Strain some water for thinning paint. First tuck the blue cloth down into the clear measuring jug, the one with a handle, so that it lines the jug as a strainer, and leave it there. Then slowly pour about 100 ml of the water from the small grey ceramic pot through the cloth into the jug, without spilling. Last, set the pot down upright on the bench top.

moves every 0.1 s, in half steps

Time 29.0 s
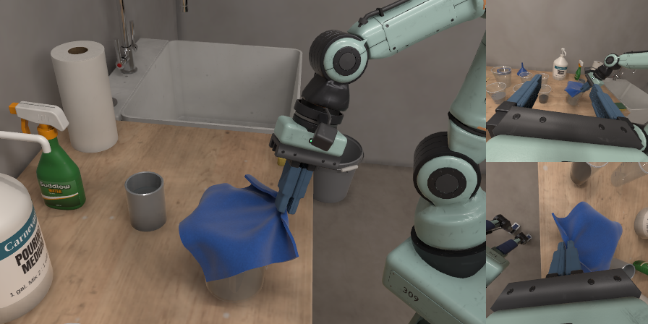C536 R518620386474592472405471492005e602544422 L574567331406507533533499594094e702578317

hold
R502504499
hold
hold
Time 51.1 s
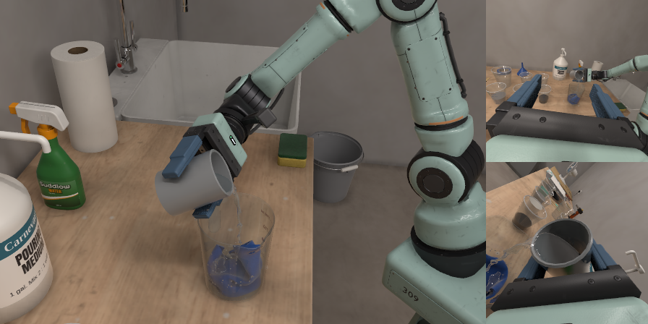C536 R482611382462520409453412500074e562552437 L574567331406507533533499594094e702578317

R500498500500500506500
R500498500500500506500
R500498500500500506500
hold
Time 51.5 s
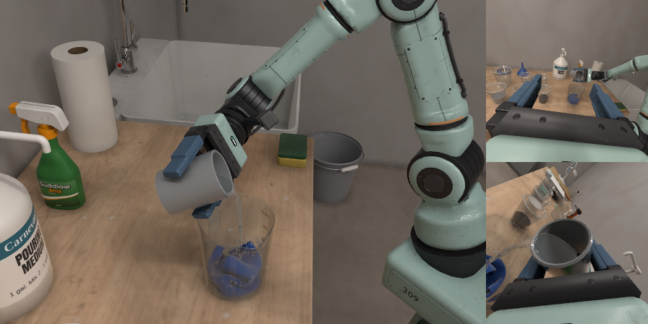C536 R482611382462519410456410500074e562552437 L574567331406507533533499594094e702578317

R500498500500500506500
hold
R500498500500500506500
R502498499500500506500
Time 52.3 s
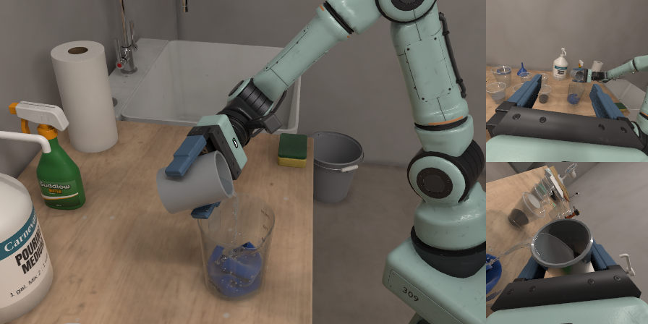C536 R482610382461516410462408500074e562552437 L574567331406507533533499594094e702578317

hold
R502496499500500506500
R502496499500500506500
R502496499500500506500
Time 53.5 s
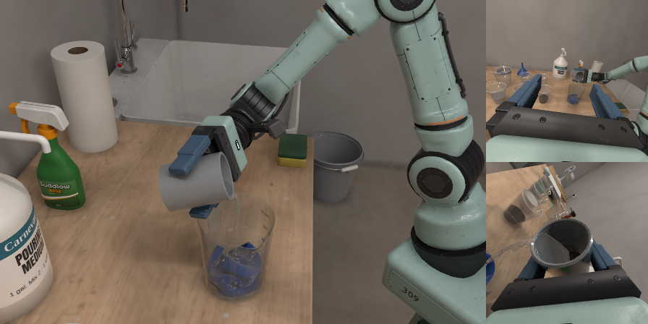C536 R482610382459512410470404500074e561552437 L574567331406507533533499594094e702578317

R502498499500500506500
R502498499500500506500
R502498499500500506500
hold
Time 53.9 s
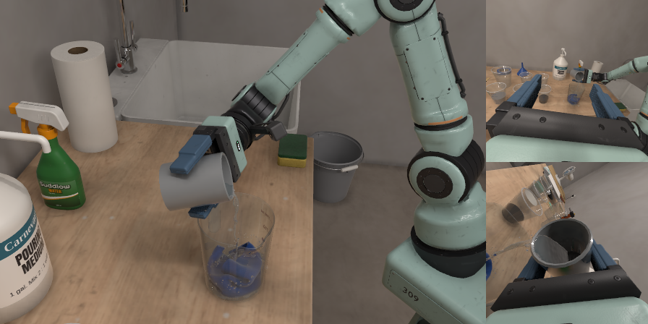C536 R482610382459511410474404500074e561552437 L574567331406507533533499594094e702578317

R500500500499500498500
R498502501500500487500
R498504501500500475500
R496504501501500464500
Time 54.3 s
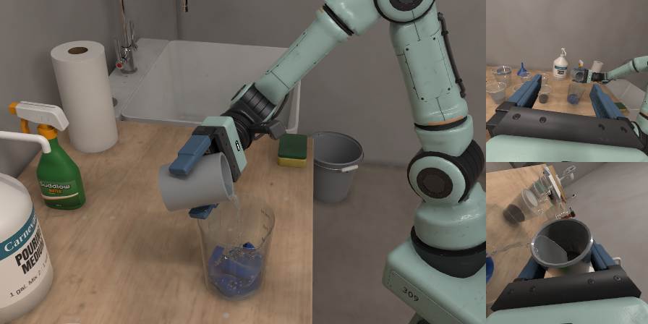C536 R482610382459513409470405500074e561552437 L574567331406507533533499594094e702578317

R496506501500500456500
R496506501499500452500
R500506500499500452500
R500502500499500452500
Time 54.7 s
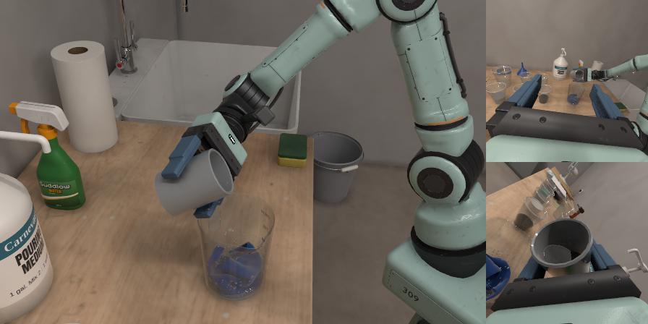C536 R482611382464522409447415500074e562552437 L574567331406507533533499594094e702578317

R502498499500500456500
R504494499500500462500
R504492499501500470500
R504494499499500477500
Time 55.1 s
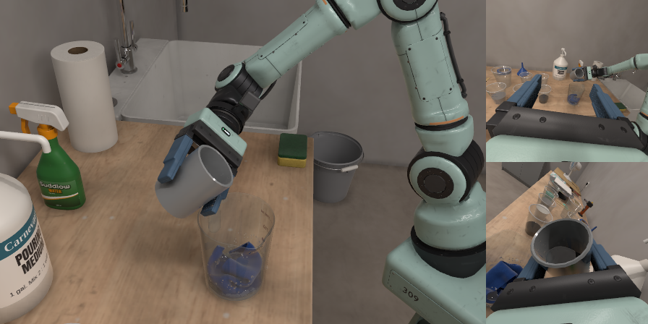C536 R482611382470530410429429500074e562552437 L574567331406507533533499594094e702578317

R502494499
hold
hold
hold
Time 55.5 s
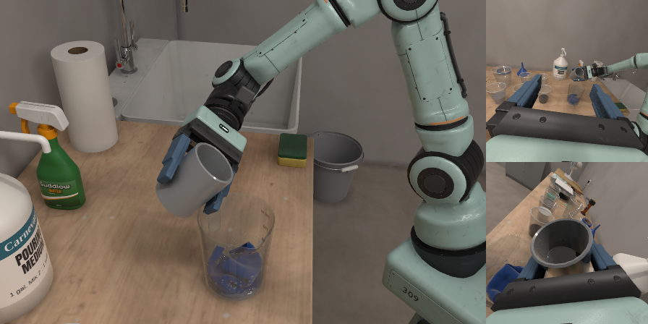C536 R482610382472531409425434500074e562552437 L574567331406507533533499594094e702578317

hold
R496500501501500496500
R494502502501500489500
R486504503499500479500
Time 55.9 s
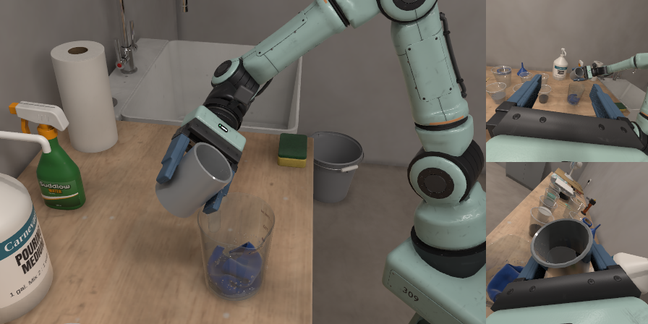C536 R482610382472532409424435500074e562552437 L574567331406507533533499594094e702578317

R482506502500500468500
R473510503499502460500
R470514506499502454500
R466520513497506453500e455536536
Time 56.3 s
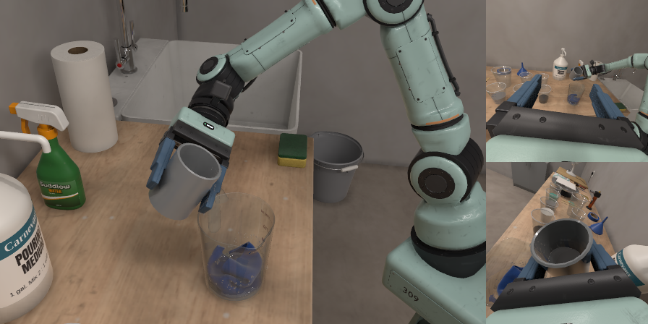C536 R478612382479537409413451501074e557555440 L574567331406507533533499594094e702578317

R463524523497508453500
R459534541496514457500
R456544557495518460500
R454554570496524468500
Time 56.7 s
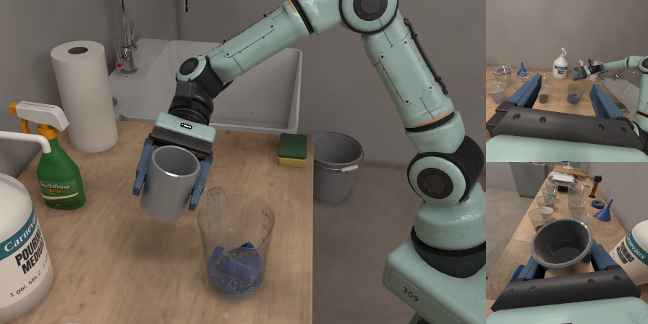C536 R472617387483540410404474507074e549561446 L574567331406507533533499594094e702578317

R455560580496528474500
R455564587496530480500
R456564590496532482500
R457566592496532482500
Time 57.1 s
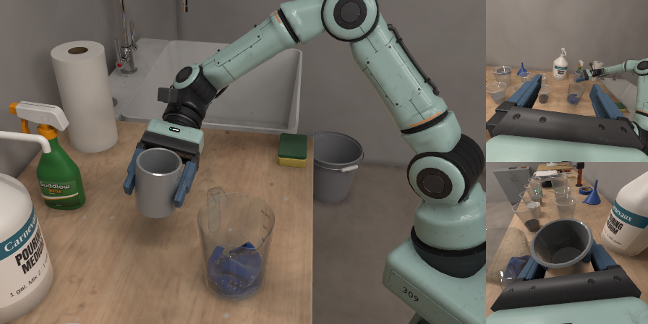C536 R465627400474540412403487522074e545567451 L574567331406507533533499594094e702578317

R456566590496530482500
R460568587496530482500
R463570580495526485500
R473574559496520489500
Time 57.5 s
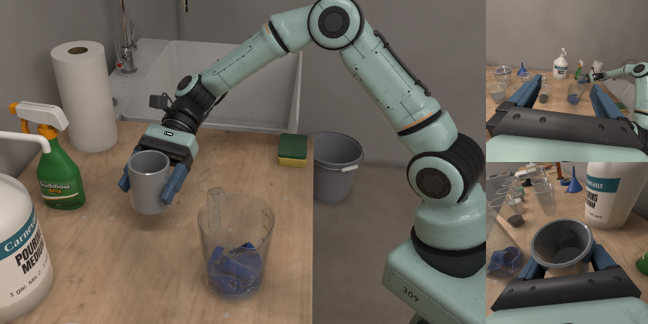C536 R458638414464541416407497538074e542573456 L574567331406507533533499594094e702578317

R483578537498512494500
R493570517
R497558505
R501542502
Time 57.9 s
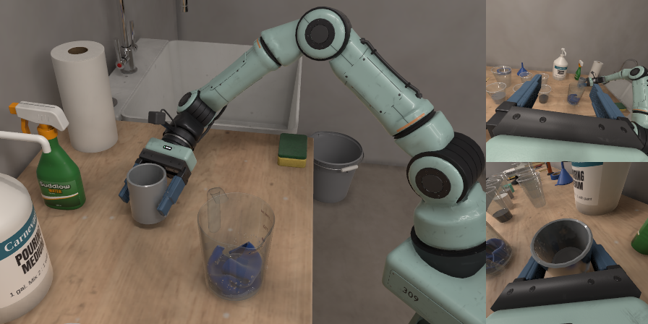C536 R456649419461542418410500543074e538580460 L574567331406507533533499594094e702578317

R500528500
R500516500
hold
R500502500
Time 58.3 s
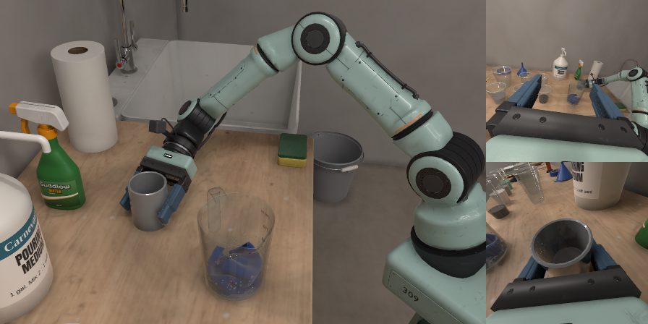C536 R456653418461542418410500543074e537582461 L574567331406507533533499594094e702578317

hold
hold
hold
R502500499499500498519
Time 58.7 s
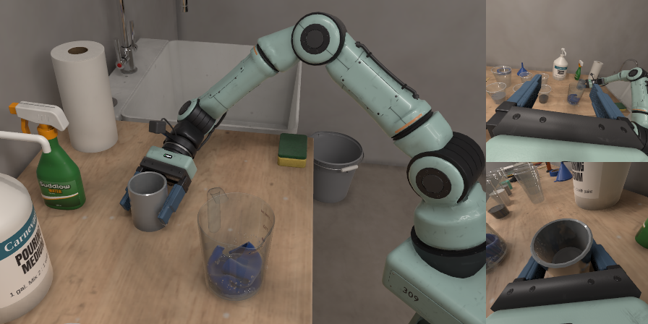C536 R456653418461542418410500543074e537582461 L574567331406507533533499594094e702578317

hold
hold
hold
R501500502
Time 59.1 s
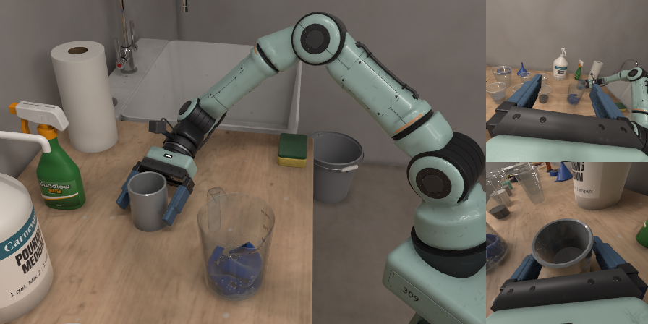C536 R456653418462542418410501543093e537582461 L574567331406507533533499594094e702578317

R503496509
R509488520
R518476540e523482511
R527466556
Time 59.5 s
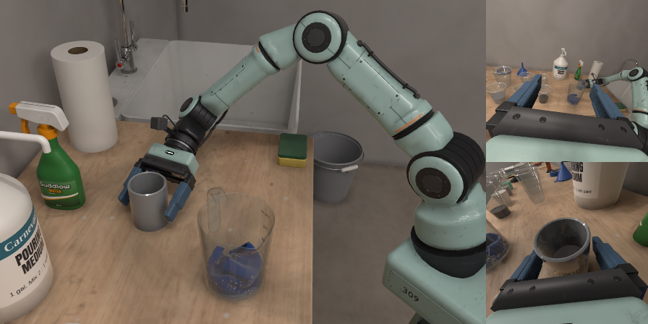C536 R457652421462542418410501543093e538581462 L574567331406507533533499594094e702578317

R533454567
R534444571
R532428565
R529414560
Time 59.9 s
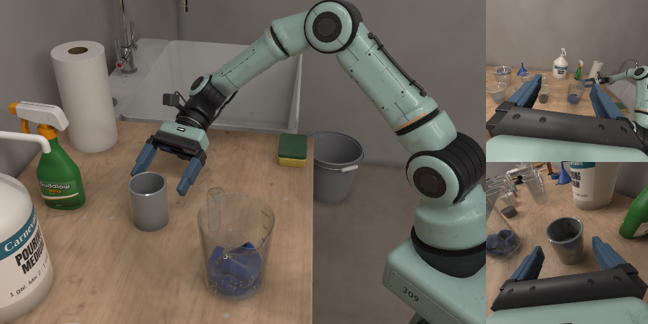C536 R462644432461542418410501543093e543576463 L574567331406507533533499594094e702578317

R525404551
R522402546
R518416534
R513438525
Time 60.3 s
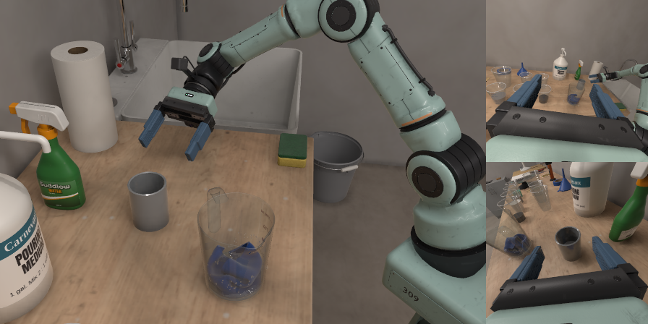C536 R466629439461542418410500543093e549569460 L574567331406507533533499594094e702578317

R507464515500500500500
hold
hold
R500498500
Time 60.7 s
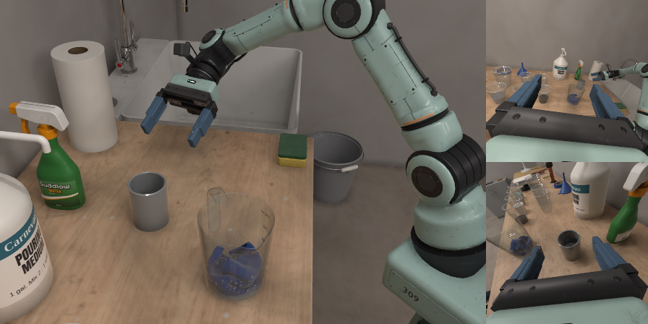C536 R466624441461542418410500543093e550567459 L574567331406507533533499594094e702578317

hold
hold
hold
hold
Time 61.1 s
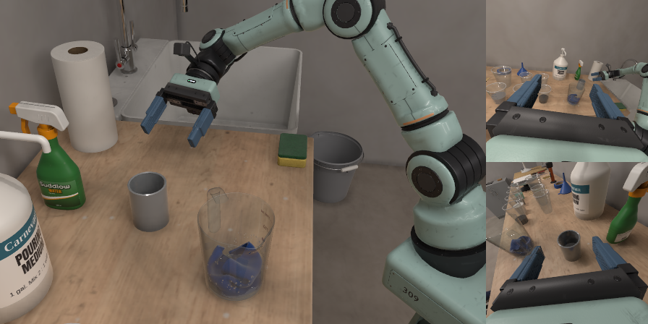C536 R466624441461542418410500543093e550567459 L574567331406507533533499594094e702578317

hold
hold
hold
hold
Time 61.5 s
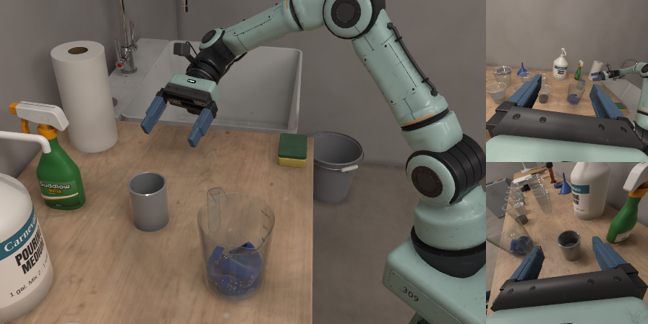C536 R466624441461542418410500543093e550567459 L574567331406507533533499594094e702578317

hold
hold
hold
hold
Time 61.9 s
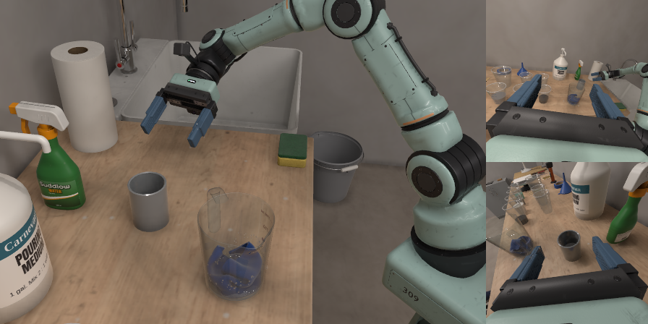C536 R466624441461542418410500543093e550567459 L574567331406507533533499594094e702578317

hold
hold
hold
hold
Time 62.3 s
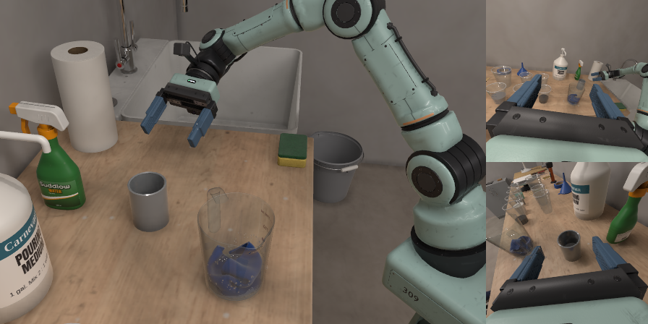C536 R466624441461542418410500543093e550567459 L574567331406507533533499594094e702578317

hold
hold
hold
hold
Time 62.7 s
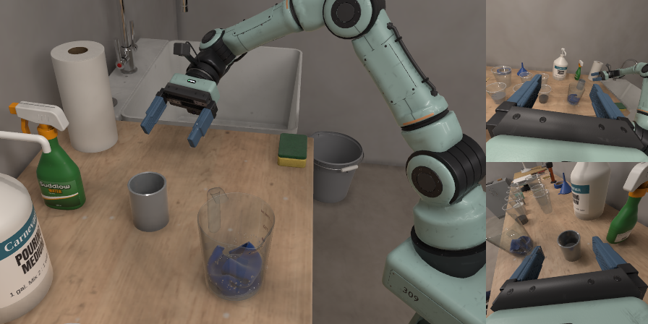C536 R466624441461542418410500543093e550567459 L574567331406507533533499594094e702578317

hold
hold
hold
hold
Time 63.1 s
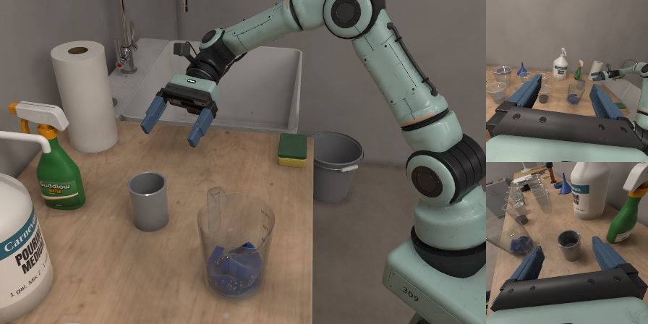C536 R466624441461542418410500543093e550567459 L574567331406507533533499594094e702578317

done
